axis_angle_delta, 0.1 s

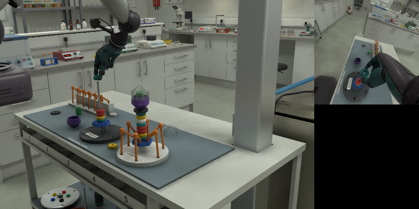R 449 68 244, -33 8 -94, 25 97 0, 14, tips 15 27 124, 15 68 126, 6 43 68, -10 42 60, -22 40 55. Base. Camera -201 -950 486, 65 70 -29, 73 -68 -3

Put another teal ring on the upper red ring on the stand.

position: -0.1 0.0 -1.5; gripper: 0.0; thumb: 0.1 0.6 -0.1; index: 0.1 -0.6 -0.1; middle: 0.0 0.0 0.0; ring: 0.1 0.0 -0.1; little: 0.0 0.0 0.0
base: 0.0 0.0 0.0
